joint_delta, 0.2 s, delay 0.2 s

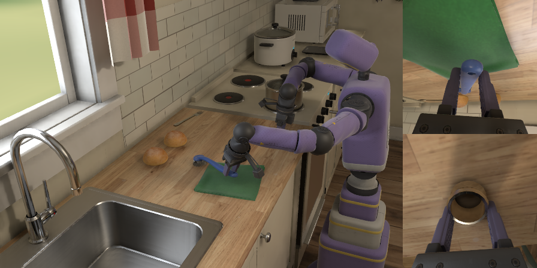R joints 107 10 -99 103 -89 82 -84, 331 44 23, 14 -1 -99, -5 -100 0, 40. L joints 99 80 -80 60 103 -86 -51, 373 459 70, 35 -22 -91, 52 85 0, 23. Torso joints 318. Camera -70 1493 759, 42 -79 -44, -90 -44 -5

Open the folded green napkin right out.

R499498499497500500499490 L489545510447467526562477
